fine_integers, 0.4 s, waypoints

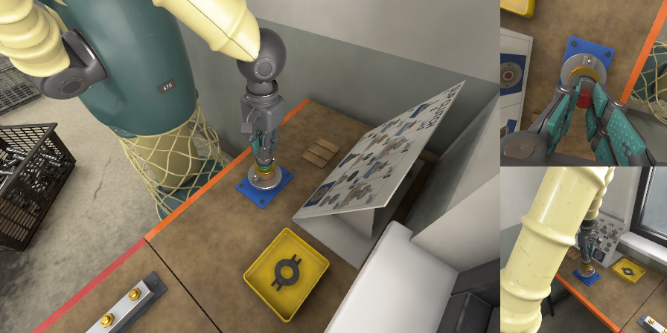R 601 23 160, 0 0 -100, -100 -3 0, 19. Base. Camera 874 -261 588, -47 40 -79, 71 70 -7
60061,2319,15953,22526,-21873,-44,1853,0,0,0

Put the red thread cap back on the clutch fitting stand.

60069,2434,16035,22530,-21879,-53,4348,-2,6,0
